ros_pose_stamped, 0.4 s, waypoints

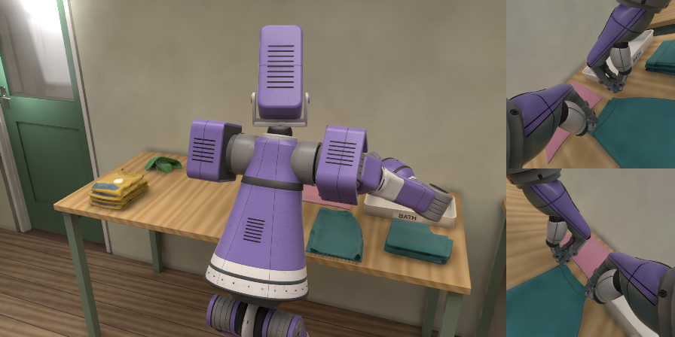R 508 -147 102, -2 7 -100, 92 40 1, 0, tips 14 46 123, 20 53 125, 5 51 125, -13 51 122. L 506 -51 98, -2 -7 -100, -91 42 -1, 0, tips 14 -45 123, 23 -51 126, 3 -50 124, -13 -51 122. Base. Camera -1021 -357 879, 85 34 -39, 37 -93 -1
right_pose: {position: {x: 0.5076, y: -0.1474, z: 0.1020}, orientation: {x: -0.549, y: -0.835, z: -0.024, w: 0.026}}
right_gripper: {position: 0.0000}
right_thumb: {thumb_x: 0.0145, thumb_y: 0.0458, thumb_z: 0.1231}
right_index: {index_x: 0.0204, index_y: 0.0533, index_z: 0.1254}
right_middle: {middle_x: 0.0046, middle_y: 0.0506, middle_z: 0.1246}
right_ring: {ring_x: -0.0126, ring_y: 0.0510, ring_z: 0.1217}
left_pose: {position: {x: 0.5064, y: -0.0511, z: 0.0978}, orientation: {x: 0.539, y: -0.842, z: 0.023, w: 0.027}}
left_gripper: {position: 0.0000}
left_thumb: {thumb_x: 0.0142, thumb_y: -0.0455, thumb_z: 0.1229}
left_index: {index_x: 0.0225, index_y: -0.0511, index_z: 0.1257}
left_middle: {middle_x: 0.0034, middle_y: -0.0499, middle_z: 0.1241}
left_ring: {ring_x: -0.0127, ring_y: -0.0512, ring_z: 0.1218}
base: {forward: 0.0000, left: 0.0000, turn_left: 0.000}

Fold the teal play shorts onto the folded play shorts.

right_pose: {position: {x: 0.5088, y: -0.1467, z: 0.0947}, orientation: {x: -0.552, y: -0.833, z: -0.023, w: 0.026}}
right_thumb: {thumb_x: 0.0164, thumb_y: 0.0570, thumb_z: 0.1183}
right_index: {index_x: 0.0204, index_y: 0.0444, index_z: 0.1215}
right_middle: {middle_x: 0.0046, middle_y: 0.0477, middle_z: 0.1227}
right_ring: {ring_x: -0.0126, ring_y: 0.0520, ring_z: 0.1217}
left_pose: {position: {x: 0.5084, y: -0.0514, z: 0.0918}, orientation: {x: 0.542, y: -0.840, z: 0.020, w: 0.024}}
left_thumb: {thumb_x: 0.0162, thumb_y: -0.0565, thumb_z: 0.1189}
left_index: {index_x: 0.0205, index_y: -0.0421, index_z: 0.1217}
left_middle: {middle_x: 0.0044, middle_y: -0.0479, middle_z: 0.1230}
left_ring: {ring_x: -0.0127, ring_y: -0.0522, ring_z: 0.1218}
base: {forward: 0.0001, left: 0.0002, turn_left: 0.000}
